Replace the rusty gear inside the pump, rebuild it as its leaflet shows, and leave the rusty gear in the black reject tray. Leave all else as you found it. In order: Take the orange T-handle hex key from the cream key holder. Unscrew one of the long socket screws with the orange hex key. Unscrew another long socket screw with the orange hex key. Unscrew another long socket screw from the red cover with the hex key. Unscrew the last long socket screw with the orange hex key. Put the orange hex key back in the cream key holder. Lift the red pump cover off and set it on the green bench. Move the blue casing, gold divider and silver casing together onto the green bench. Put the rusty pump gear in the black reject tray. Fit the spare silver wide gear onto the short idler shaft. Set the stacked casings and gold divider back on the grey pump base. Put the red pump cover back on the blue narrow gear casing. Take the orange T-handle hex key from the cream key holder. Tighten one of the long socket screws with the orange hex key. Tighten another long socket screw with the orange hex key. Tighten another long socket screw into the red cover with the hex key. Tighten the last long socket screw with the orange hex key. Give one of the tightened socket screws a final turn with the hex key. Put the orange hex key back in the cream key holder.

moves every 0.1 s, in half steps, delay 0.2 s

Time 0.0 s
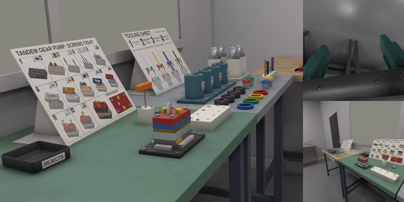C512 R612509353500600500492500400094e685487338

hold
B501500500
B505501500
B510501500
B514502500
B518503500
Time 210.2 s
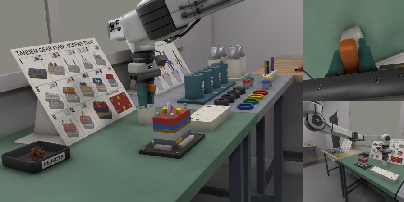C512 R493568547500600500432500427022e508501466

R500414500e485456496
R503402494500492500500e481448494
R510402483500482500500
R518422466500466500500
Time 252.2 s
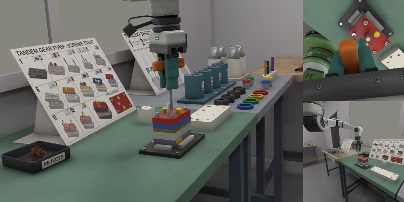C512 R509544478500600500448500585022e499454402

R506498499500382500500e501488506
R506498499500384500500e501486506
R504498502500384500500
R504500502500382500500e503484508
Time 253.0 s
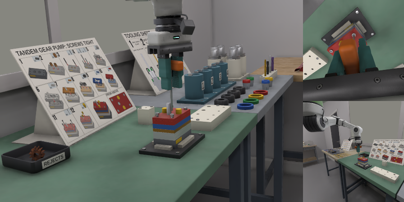C512 R511544478500600499425499434022e500449405

R500500504500384500500e501486512
R501498506500382500500e498502504
R500498504500386500500
R500500502500402500500
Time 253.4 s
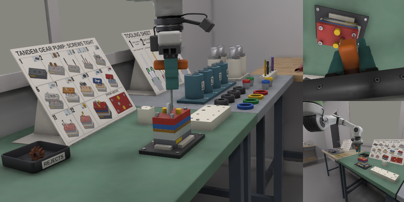C512 R511544479500600500502500400022e500446407

R498498504500424500500
R500498502500456500500
R500500500
hold
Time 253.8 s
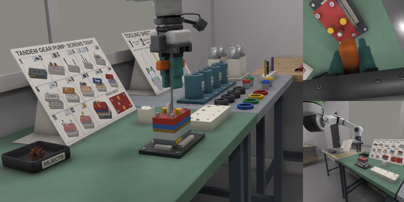C512 R511544480500600500567500426022e500446408

hold
R500508500
R500516500
R500518500
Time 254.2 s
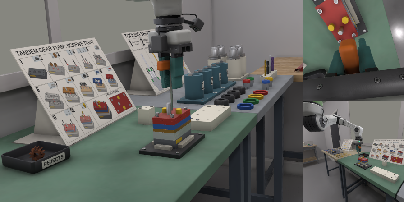C512 R511544480500600500572500431022e500446408

R502512500500504500500
R502504498500528500500
R502502498500560500500e497510494
R502502496500588500500e499510492
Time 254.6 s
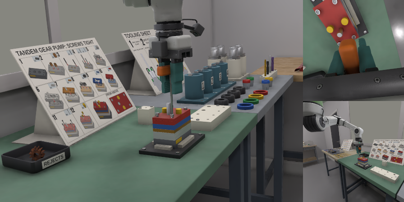C512 R511547480500600500571500430022e499448409

R504502496500608500500e499510490
R502502496500618500500
R500502496500620498500e499512490
R500502496500620498500
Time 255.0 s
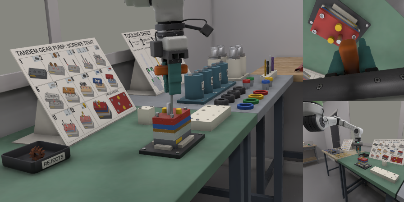C512 R512547479499600500520500402022e499450407

R500502496500620500500e499512492
R498502496500620500500
R498502498500620500500e499510494
R498502498500620500500
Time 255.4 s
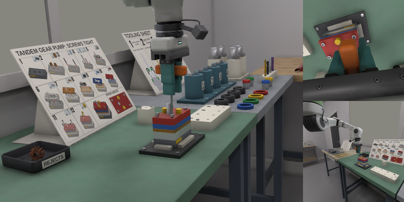C512 R511547478500600500437500423022e499453404

R498502500500620500500e500508498
R496502500500620500500
R496502502500620500500e498510498
R496502502500620500500
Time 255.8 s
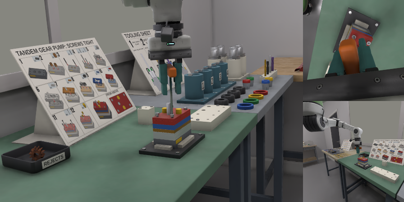C512 R510547478500600500400500500022e499455403

R498502502500620500500e500506500
R498502504500620500500
R498502504500620500500e498510502
R500502504500620498500
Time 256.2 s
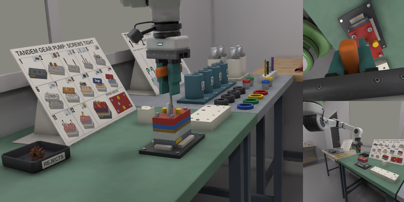C512 R510547478500600500437500578022e498456403

R500502504500618498500e498508502
R502502504500618500500
R504502504500620500500e498506502
R504502504500620500500
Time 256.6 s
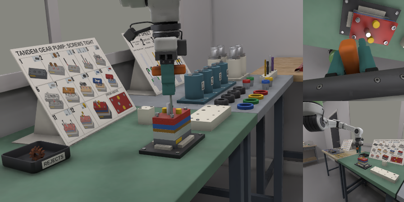C512 R509547479500600500520500598022e498458403

R504502504500616498500e498508504
R504502502500600498500
R504500502500576500500
R502496500500534500500
